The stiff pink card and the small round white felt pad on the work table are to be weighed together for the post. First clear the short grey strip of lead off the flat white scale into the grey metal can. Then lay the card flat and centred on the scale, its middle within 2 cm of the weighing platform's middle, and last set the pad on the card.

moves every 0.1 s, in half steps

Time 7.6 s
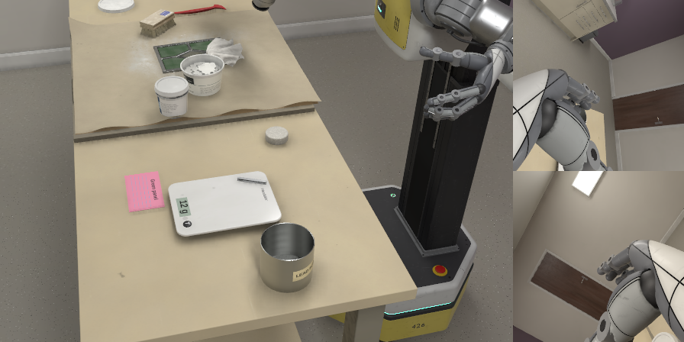C538 R471654631468489406406498533104t509490633i525612635m507613635r489613631e496646750 L579649512400495502504458591104t509510633i525388635m506387635r489387631e699687557

R502498503 L502498503
Li499500500m500502500
Li497500500m499521498r500511501
Li494500500m499547484r499545493
Li493500500m500558458r499563468
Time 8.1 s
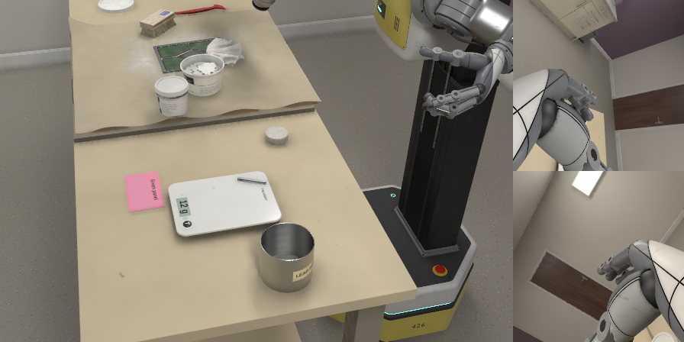C538 R471654631467490406406498533104t509490633i525612635m507613635r489613631e496646750 L579649512400495502504458590088t509510633i520388635m505424626r488418629e699687557

Lm501542454r500554443
Li497500500m501518467r501525449
Lr501505473
Lm500501493r501500492
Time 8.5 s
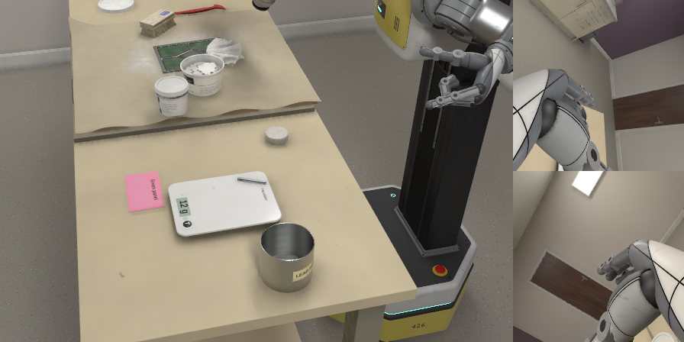C538 R471654631467490406406498533104t509490633i525612635m507613635r489613631e496646750 L579649512400495502504458590074t509510633i516388634m506453585r489457573e699687557

Lt500498501i500503501m500500495
L492508503496500498500t501494501i500507501e488516491
L475524504489502496500t501491501i500510501e470542480
L455542504482504493500t502490500i500510500e462548474
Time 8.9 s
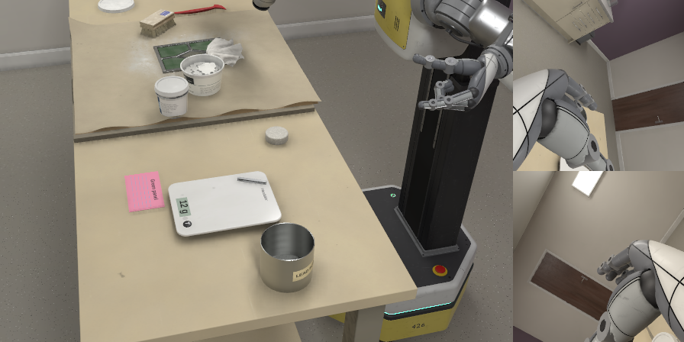C538 R471654631467490406406498533104t509490633i525612635m507613635r489613631e496645750 L576652512400497503504462593063t510504634i516397636m506453580r489457572e696691555

L438558505477506487500t501493500i500510500e464534470
L429568509474508482500i500510497e463518465
L426572512474508479500t501498499i500511493
L425572514475508474500t501494499i500510490
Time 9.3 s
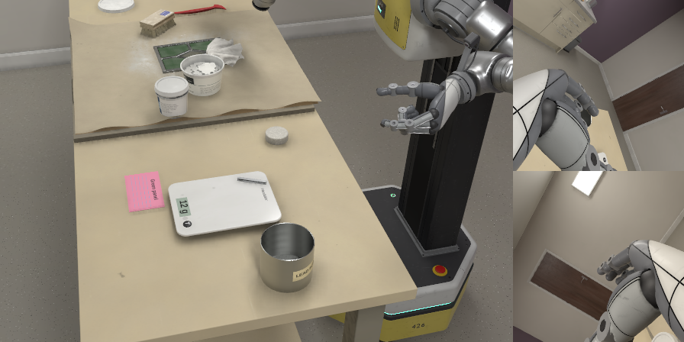C538 R471654631467490406406498533104t509490633i525612635m507613635r489613631e496646750 L560668514401511509506480598049t511497634i516412631m506453580r489457572e688697549

L425568517477508470500t502491496i500509491
L427564520480508467500t502490493i500509495
L430560524482508466500t503490490i501510498
L434556526483508465500t502490492i501510500
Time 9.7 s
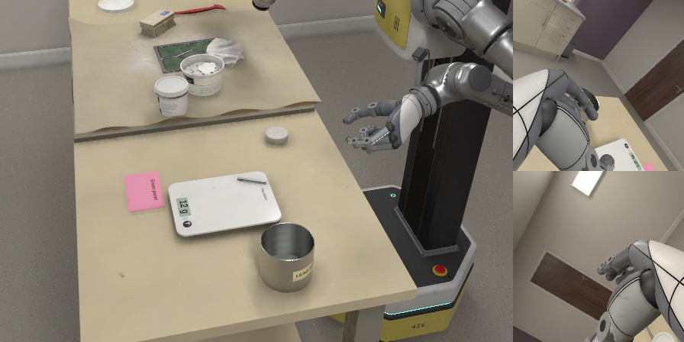C538 R471654631467490406406498533104t509490633i525612635m507613635r489613631e496645750 L544684518407535512510493599029t514484625i517424624m506453580r489457572e677695535

L438552527485508464500t502490495i501505500
L441548528486506463500t502492498i501505500e419432421
L444544528488506461500t501494500e406422423
L446540529490506460500t501495500
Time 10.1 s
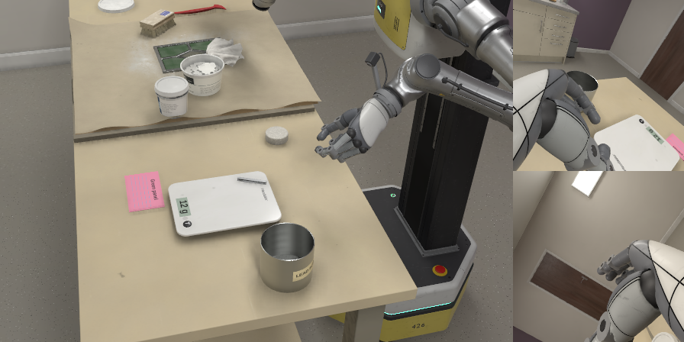C538 R471654631467490406406498533104t509490633i525612635m507613635r489613631e496646750 L531696524420559512514499599017t516474622i518429624m506453580r489457572e659682520

L448536530491506462500
L449534529491506462500t501495500
L454534528492504460500t500498499i500503499r500499499e378444463
L457530526494504462500t500494499i500507498m500500497r500499498e383476476
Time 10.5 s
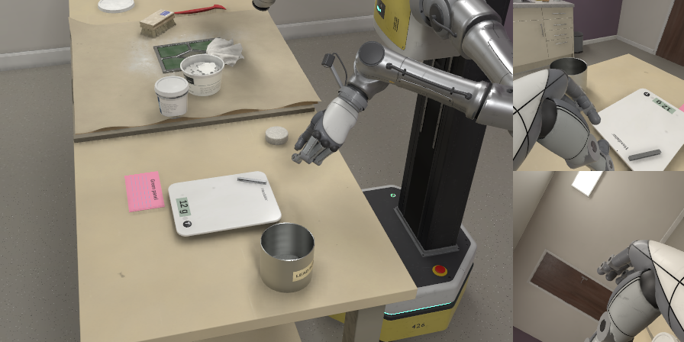C538 R471654631467490406406498533104t509490633i525612635m507613635r489613631e496645750 L521705529441580509517501598012t516470622i518431623m506453580r489457571e635667509

L458528527495504464500t500499500i500501500m500499500r500499500e386512486
R502498503 L465524527496504468500i499498501m500500501r500500501
L473518524498504474500
L484510515498502484500m500500501
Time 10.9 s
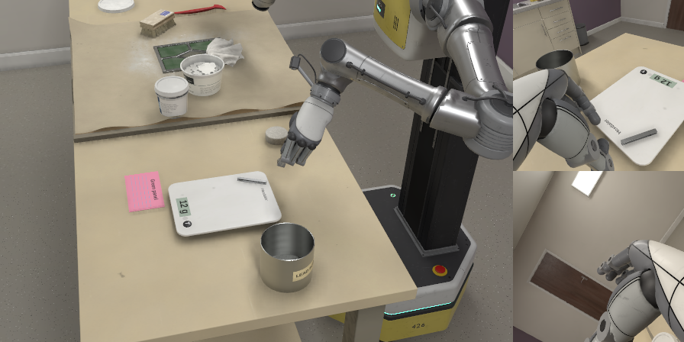C538 R471654631467490406406498533104t509490633i525612635m507613635r489613631e496645750 L514711533460591508520500598011t517469622i518430624m506453580r489456572e614671508

L495502509
hold
hold
hold
hold
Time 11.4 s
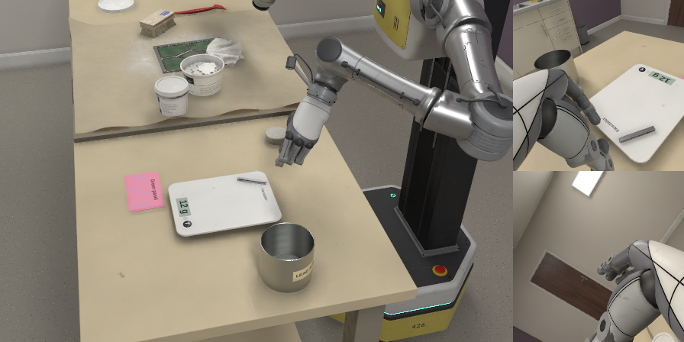C538 R471654631467490406406498533104t509490633i525612635m507613635r489613631e496645750 L514711534461592508520500598011t516469622i518430624m506453580r489456572e611672508

hold
L502496503
hold
L504496502
hold
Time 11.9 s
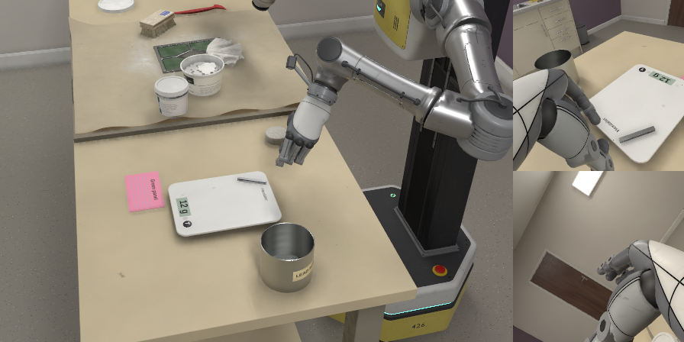C538 R471654631468490406406498533104t509490633i525612635m507613635r489613631e496645750 L514711534461592508520500598011t516469622i518430624m507453580r489456572e612672508

hold
L487512503500502500500
L470528500
L452546497
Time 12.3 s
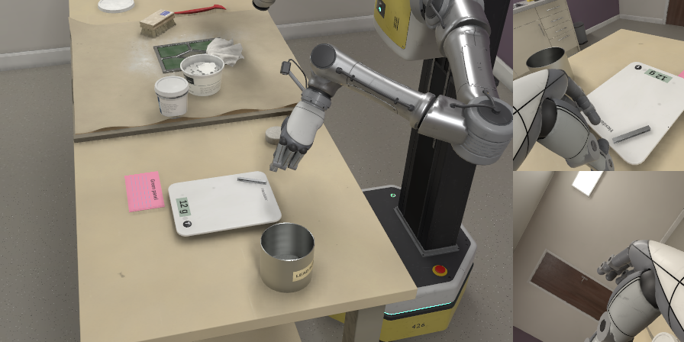C538 R471654631467490406406498533104t509490633i525612635m507613635r489613631e496645750 L510715534461592508521500598011t516469622i518430624m506453580r489456572e609675508

L442554497500502500500
L452552499
L467544503500500500500
L484532505
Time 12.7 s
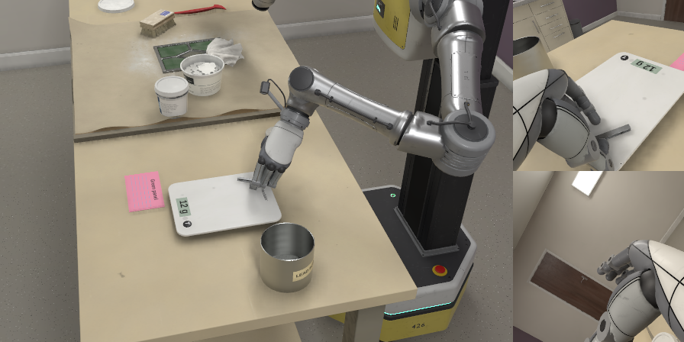C538 R471654631467490406406498533104t509490633i525612635m507613635r489613631e496645750 L500726533462592509521499598011t516469622i518430624m506453580r489456572e602684511

L492518506
L497510502
hold
Lt500500501i500499501
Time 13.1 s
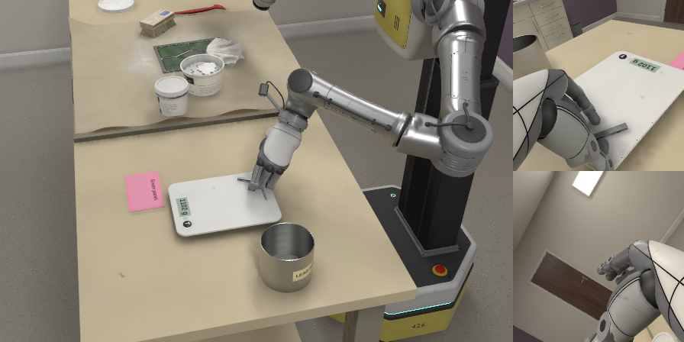C538 R471654631468489406406498533104t509490633i525612635m507613635r489613631e496645750 L500727533461592508521500598010t517469621i518431623m506453580r489456572e601686512

hold
L500508503i500500501
L500506503t500496501i500504501
L500504503
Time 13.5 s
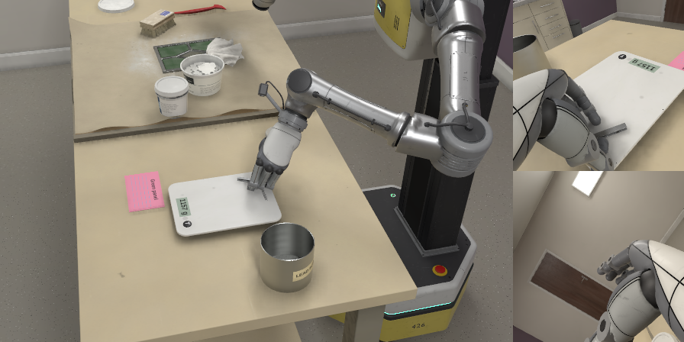C538 R471654631468489406406498533104t509490633i525612635m507613635r489613631e496645750 L499727533461592508521500598008t517467622i518433623m506453580r489456572e601686512

Li500504501
Lt500496500i500504500
Lt500496500i500504500
Lt500496500i500504500
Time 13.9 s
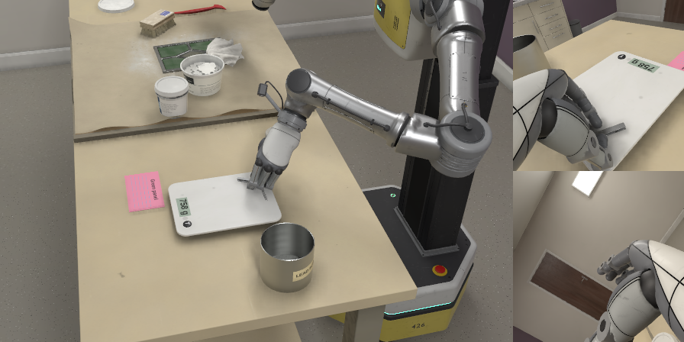C538 R471654631467489406406498533104t509490633i525612635m507613635r489613631e496645750 L499727533461592508521500598001t518462622i519437623m507453580r489456572e600686512

Lt500496501i500504501
Li500504501
Lt500496501i500504501
Lt500499500i500501500
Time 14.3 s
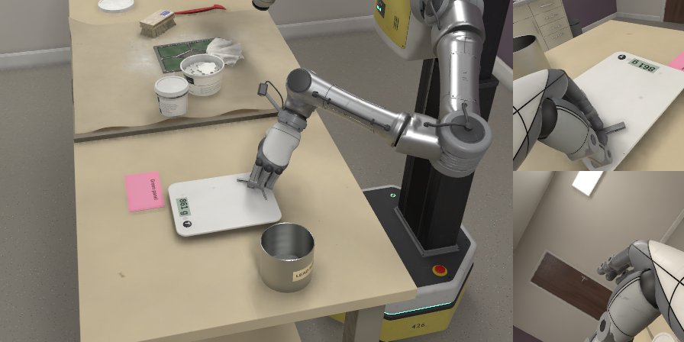C538 R471654631468489406406498533104t509490633i525612635m507613635r489613631e496645750 L499727533461592508521500598000t518459623i519440624m507453580r489456572e600686512

Lt500496498i500503498m500500499r500500498
Lt500494497i501506496m500500496r500500497
L503500500t500493497r500500497
L503482498499502498500t500493498m500500496r500500497e494496499
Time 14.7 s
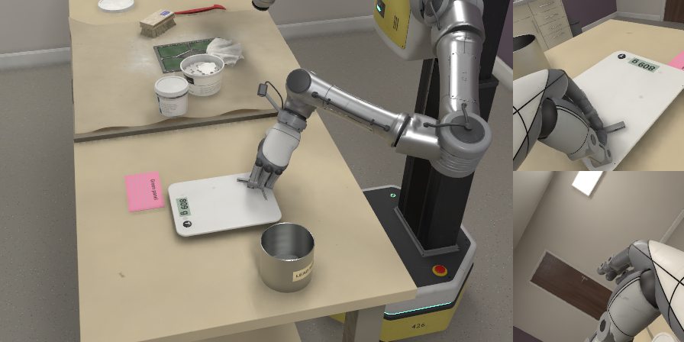C538 R471654631468490406406498533104t509490633i525612635m507613635r489613631e496645750 L499727533462592509521500598000t518459622i519441623m507453577r489456569e600686512

L504458495498504494500t500494498m500500497r500500497e489482496
L504428492497506492500t500496499i501503499m500500497r500500497e487464493
L505406486497506490500t500498500i500501500m500500497r500500497
L506400478495506486500t500498499m500500497r500499497
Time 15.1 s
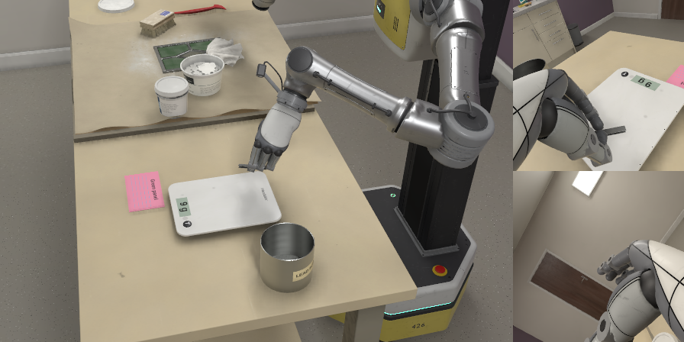C538 R471654631468489406406498533104t509490633i525612635m507613635r489613631e496645750 L500711530468594508525500597000t518458622i519441623m507453573r489456565e599678510

L508404464495508486500t500498499i500502499m500499498
L513424442496508485500t500499499r500499499
L519448420495508484500t500498499e524456492
L524474406495508486500m500500501e534468494
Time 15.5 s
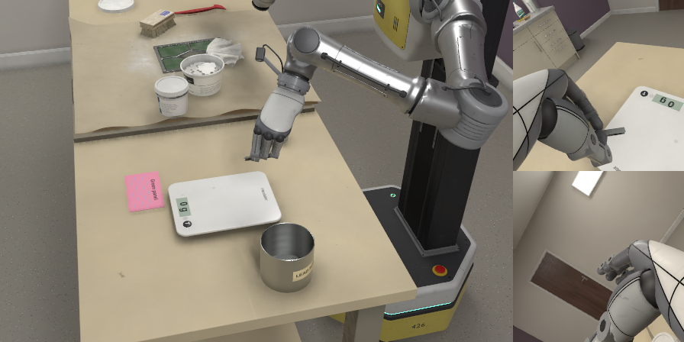C538 R471654631468489406406498533104t509490633i525612635m507613635r489613631e496645750 L503697516480598506531501595000t518458622i519441623m507452571r489455563e602665508

L526492402496508488500t500497499i500503499r500500501e539474495
L526498402496508488500t500496499e535478496
L526498402493506488500t500495499i501504499m500499499r500499499e526482498
L524498401493506488500t500495498i501505498m500499497r500499498e519488498
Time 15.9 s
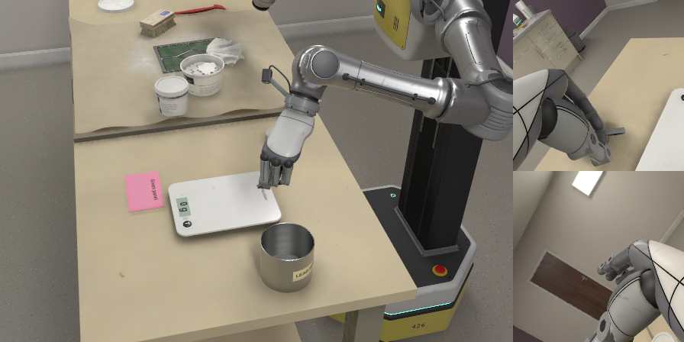C538 R471653631468490406406498533104t509490633i525612635m507613635r489613631e496645750 L509697494490599504537500593000t518458622i519441624m507452571r489454563e610660507

L523498402494506489500t500494498i501506497r500499497
L524500406494506489500t500494497i501507496m500500498
L523500412494506489500t500494497
L519500430495506491500t500493497i501508496m500500499
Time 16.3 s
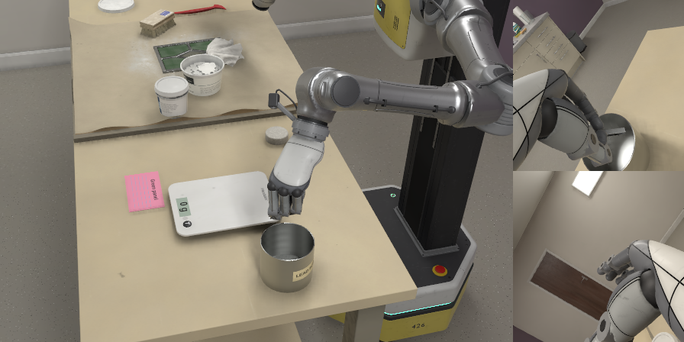C538 R471654631468490406406498533104t509490633i525612635m507613635r489613631e496645750 L514698473499600502541499591000t518458622i519441623m507452569r489454561e612657507

L514498449496504495500t500493498
L508498474
L504498495497500500500t500492497
Lt500493497i501506497r500499499
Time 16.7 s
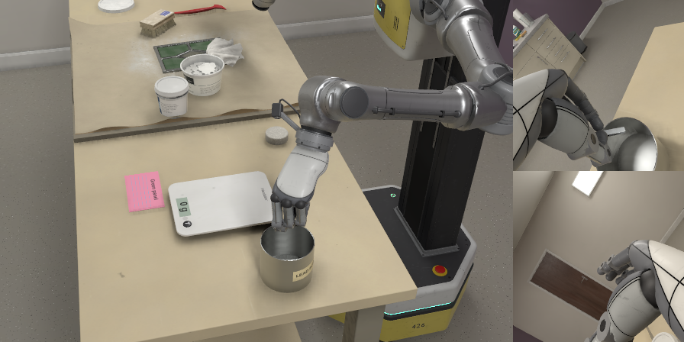C538 R471654631468490406406498533104t509490633i525612635m507613635r489613631e496645750 L515698468500600500543499590000t518458623i519441623m507452568r489454561e612657507

Lt500495498i500503499
Lt500496498m500500502r500501501
Lt500496498m500500503r500501503
L502508503t500497499r500501503
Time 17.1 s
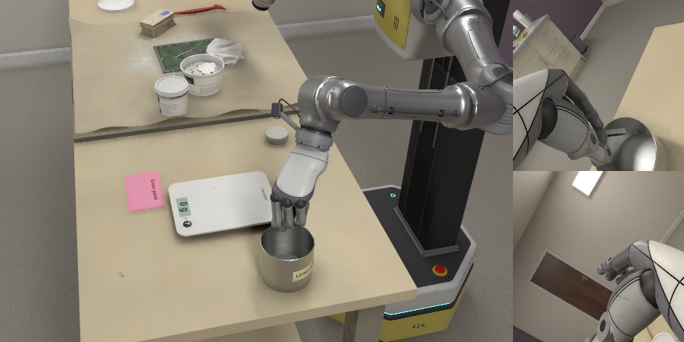C538 R471654631468490406406498533104t509490633i525612635m507613635r489613631e496645750 L515698468500600500543500590000t518458622i519441624m507452570r489454562e612657507

L502526506t500497499
L500546507
L499560508
L500560510m500501501r500501501e498538501
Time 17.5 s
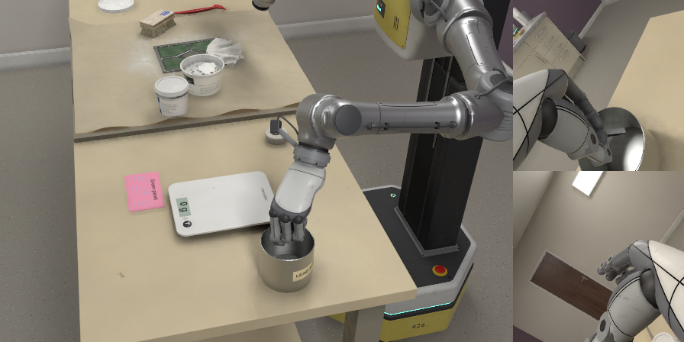C538 R471654631468490406406498533104t509490633i525612635m507613635r489613631e496645750 L514709469500600500543500590000t518458622i519441624m507452571r489454563e612660507

L502546509498498501500
L502530506
hold
hold
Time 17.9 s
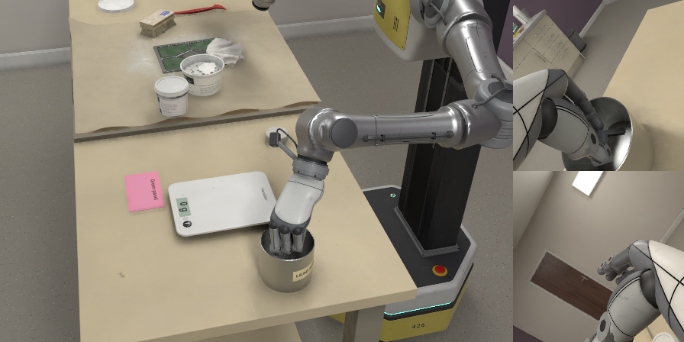C538 R471654631468490406406498533104t509490633i525612635m507613635r489613631e496645750 L514715470500600500542500591000t518458622i519441624m507453572r489455564e612664507

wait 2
Lt500498499i501503499
Lt500499500i500501500
Lt500501500i500499500
hold
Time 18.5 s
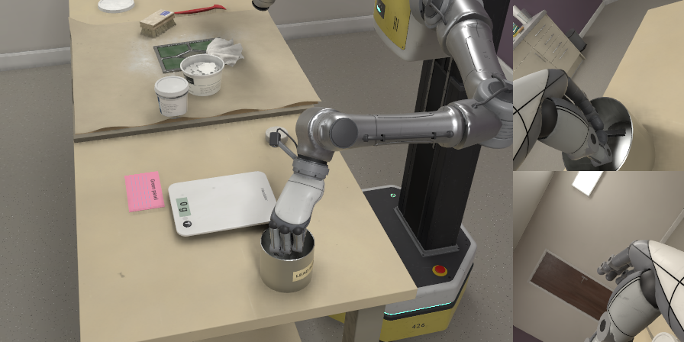C538 R471654631468490406406498533104t509490633i525612635m507613635r489613631e496645750 L514715469500600500542500591000t518458622i519441624m507453572r489455564e612664507

Lt500502500i500498500
Lt499504500i499496500m500500502r500501503
Lt499505500i499495500m500502504r500501505
Lm500502504r500501505
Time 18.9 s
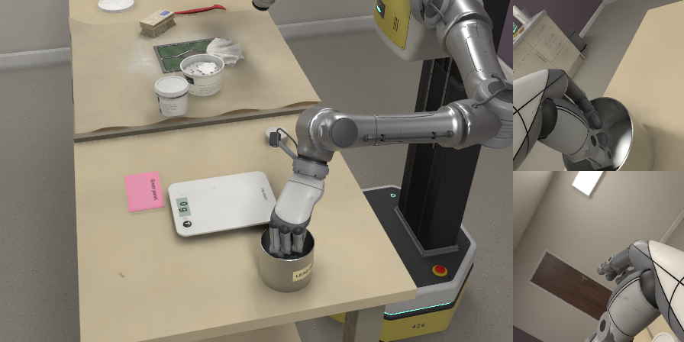C538 R471654631468490406406498533104t509490633i525612635m507613635r489613631e496645750 L514715469500600500542500591001t518462622i519437624m507453574r489456567e612664507

Lm500501504r500500504
hold
Lm500500502
Lm500499502r500500501
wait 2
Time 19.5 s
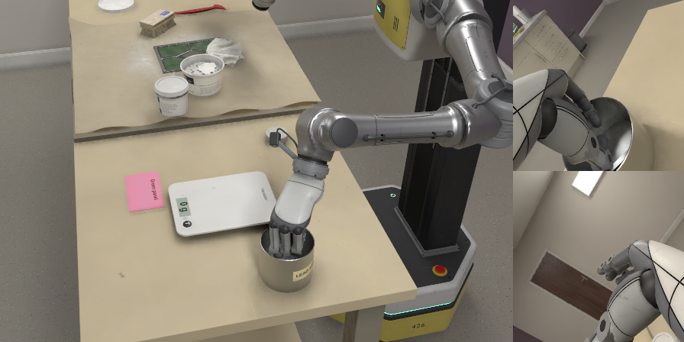C538 R471654631468490406406498533104t509490633i525612635m507613635r489613631e496645750 L514715470500600500542500591003t517464622i518435624m507454578r489456571e612664507

L501478502m499499502
L501456504
L491434512501504502500m500499501
L477424523501508502500
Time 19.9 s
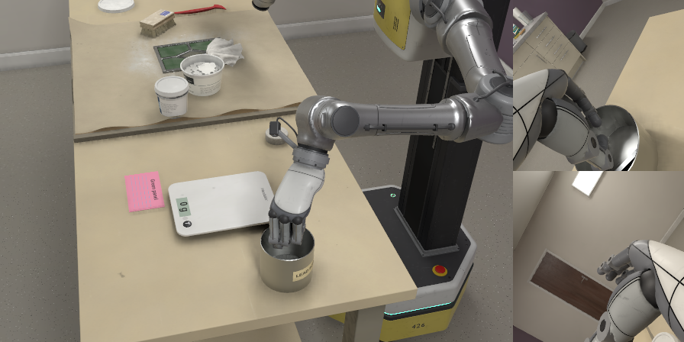C538 R471654631468490406406498533104t509490633i525612635m507613635r489613631e496645750 L513707470499600500543500590004t517464622i518434624m507453580r489456571e612661507

L454446543504514502500
L433476561505522504500
L421494568506524505500
L421496568505524506500
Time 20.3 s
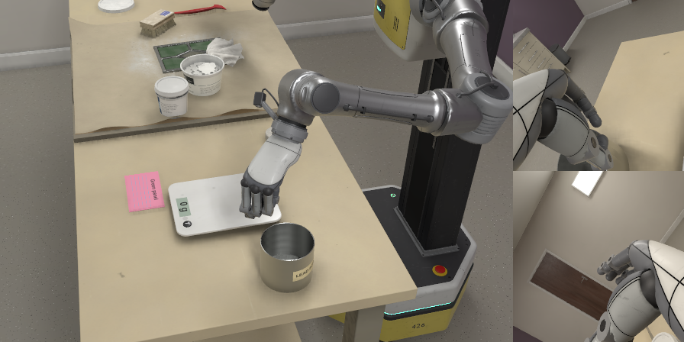C538 R471654631467490406406498533104t509490633i525612635m507613635r489613631e496645750 L500700481498600504555498583004t517464622i518434624m507453580r489456571e602663508

L424502568505526506500e434538513
L424506568505526506500
L424510568506524508500
L423514567506524508500
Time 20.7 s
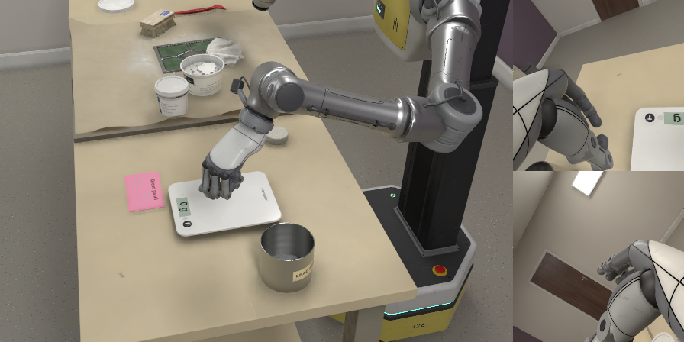C538 R471654631467490406406498533104t509490633i525612635m507613635r489613631e496645750 L483701496495600508570498572004t517464622i518434624m507453580r489456571e589669511

L424518566505524506500
L424520566505524506500
L426522567505524506500
L426522567505524506500e432532537
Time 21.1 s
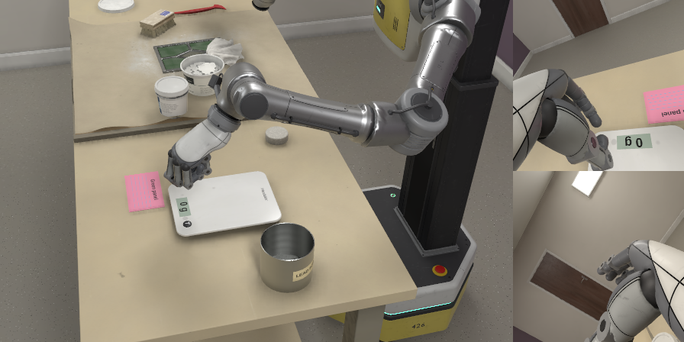C538 R471654631467490406406498533104t509490633i525612635m507613635r489613631e496645750 L466706510493599514582498557004t517464622i518434624m507453580r489456571e576675516

L428520563505524506500e433534541
L432520560505522506500e438526540
L445518550505518506500
L461510535502512506500
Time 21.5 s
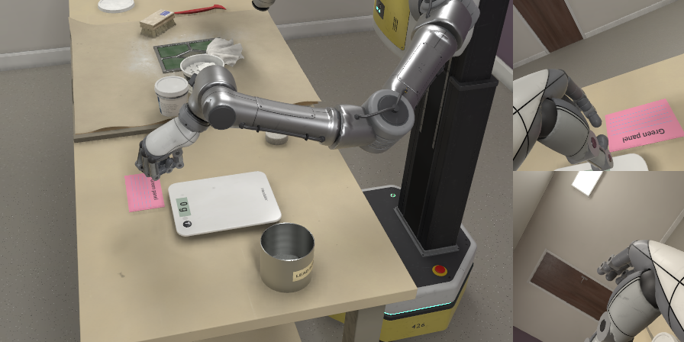C538 R471654631467490406406498533104t509490633i525612635m507613635r489613631e496645750 L451711523493598519590499543004t517464622i518434624m507453580r489456571e563680524

L482504519501506504500
hold
hold
L503498500
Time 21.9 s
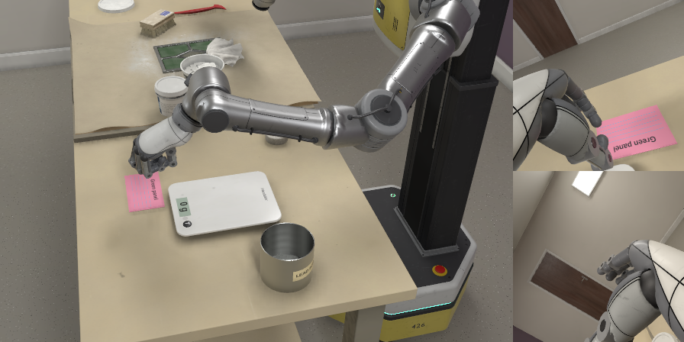C538 R471654631468490406406498533104t509490633i525612635m507613635r489613631e496645750 L448712525491598519592500540004t517464622i518434624m507453580r489456571e561681525

hold
Lt499504503i500495504m499500505
Lt496516510i499481511m498495524
Lt494533513i501466512m498471547
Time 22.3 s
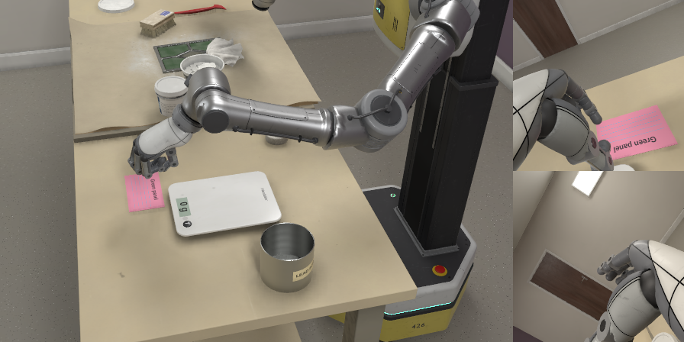C538 R471654631467490406406498533104t509490633i525612635m507613635r489613631e496645750 L448712525491598519591500540021t515473630i518421633m505452595r489456571e561681525

Lt493539507i504464506m500446547
Lt495531500i506475500m501446530
Li503490498
Li504495499m501481501
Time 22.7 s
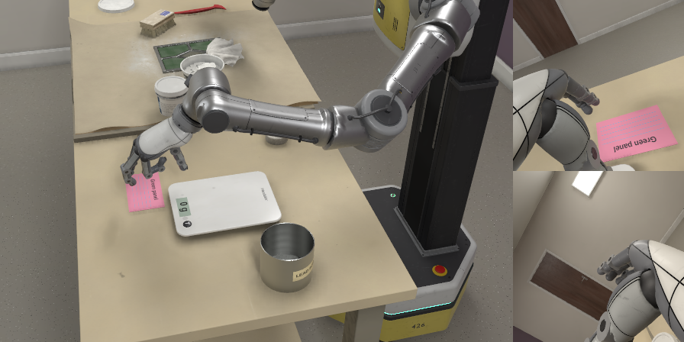C538 R471654631468490406406498533104t509490633i525612635m507613635r489613631e496645750 L448712525491598519591500540100t509509633i523392636m506395636r489456571e561681525

hold
L501498504499500498500t500498500i502497499m501502499
L494506512496504498500t501494501i501502500
L487516523490508497500t501493501i500506500m500509500
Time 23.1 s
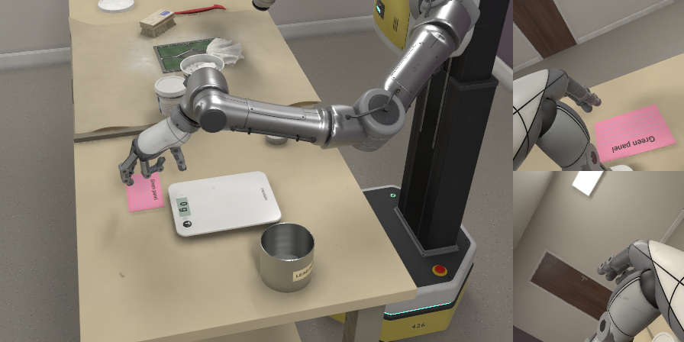C538 R471654631468490406406498533104t509490633i525612635m507613635r489613631e496645750 L447713526493598518592500539096t509506634i525394637m507395635r489456571e560681526

L477526535484512495500t501494500i500506499m500503500
L471534548480514493500t501496500m500503500
L469540549478516494500t501497500i500499499
L474544542481514495500i500499500
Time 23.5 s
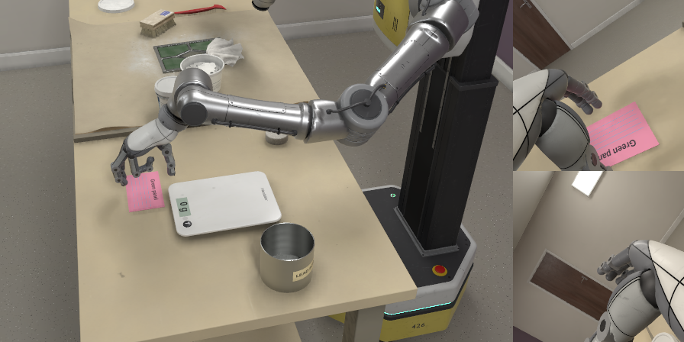C538 R471654631467490406406498533104t509490633i525612635m507613635r489613631e496645750 L441722534499600503596500528087t510500634i525397635m507398635r489456571e553681531

L484538528488508497500t500494500i500502500m500503500r500500499
L495530514494504499500t500499500i500501500m500501500r500501500
L501522504m500499500
L503516500r500500501
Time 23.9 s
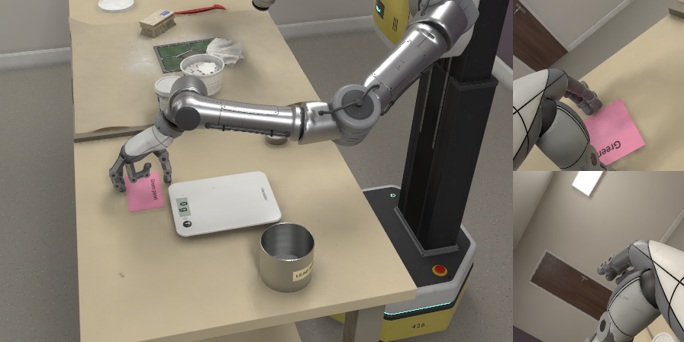C538 R471654631468490406406498533104t509490633i525612635m507613635r489613631e496645750 L439728537500600500597500526084t511499634i525398636m507399635r489457571e551683534

Lm500499500
L502504503t500501500
hold
hold
Lt500499500i500501500m500502501
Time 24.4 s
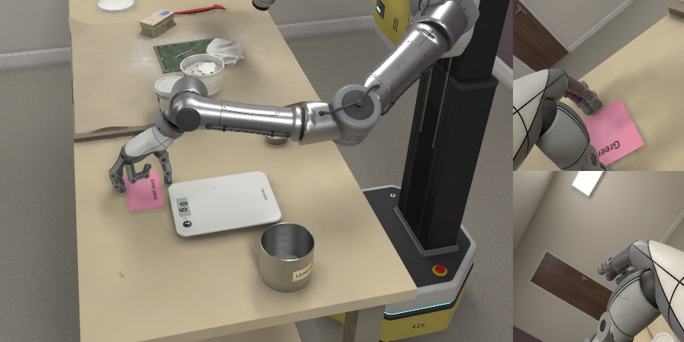C538 R471654631468489406406498533104t509490633i525612635m507613635r489613631e496645750 L439728537499600499597501526085t510500634i525398636m507399635r489457572e551684535

Lt501495500i500505500m500506501
L504506502t501492500i500508500m500509500
L504508502t502489500i500510500m500512500
Lt502488500i500510500m500512500
Lt502488500i500511500m500511500
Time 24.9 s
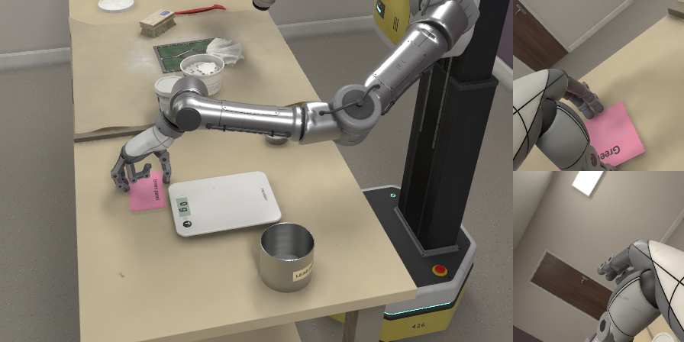C538 R471654631468489406406498533104t509490633i525612635m507613635r489613631e496645750 L439728537499600499597501526069t511494634i525408635m506409635r489457572e551684535

Lt502488500i500512500m500511500
Lt502488500i500511500m500511500
Lt502488500i500497499m500505500
Lt500501500i500494500m500505500
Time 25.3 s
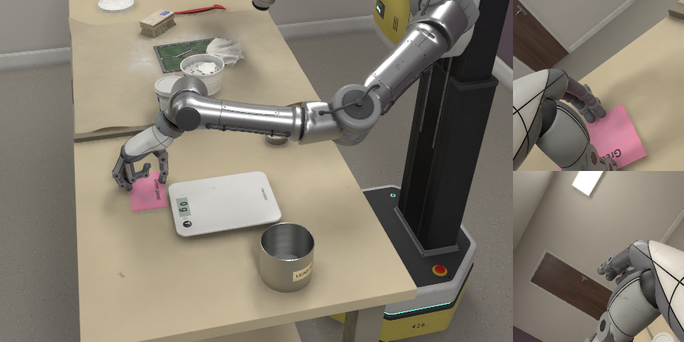C538 R471654631468489406406498533104t509490633i525612635m507613635r489613631e496645750 L439728537499600499597501526056t512488634i525417635m507414635r489457572e551684535

Lt500501500
Lt500501500m500505500
Lm500505500
L506508501m500505500
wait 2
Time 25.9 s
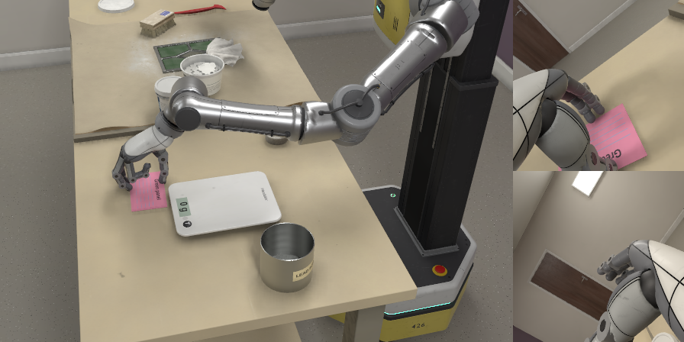C538 R471654631468489406406498533104t509490633i525612635m507613635r489613631e496645750 L439728537499600499597501526060t512489634i525411636m507415635r489457572e551684535

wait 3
Lt500496500i500501500m500502500r500500499
Lt501491500i500504500m500504500r500500497
L504510499t501487499i500506499m500506499
Lt501487499r500500497
Lt501488499r500500497
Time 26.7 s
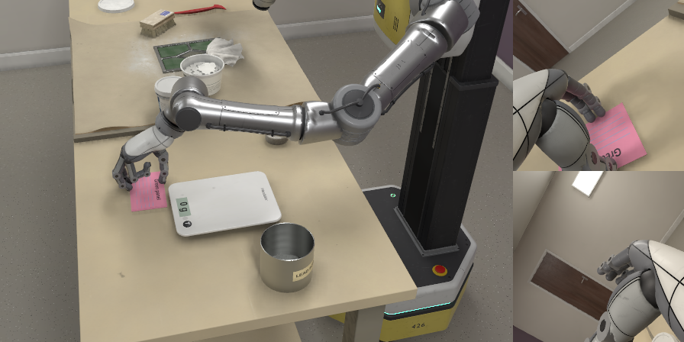C538 R471654631468489406406498533104t509490633i525612635m507613635r489613631e496645750 L439728537499600499597501526056t512487634i525416635m507414635r489457568e551684535

L503508500t501488499r500500497
Lt501488499r500500497
Lt501488499r500499497
Lt500489499r500499497
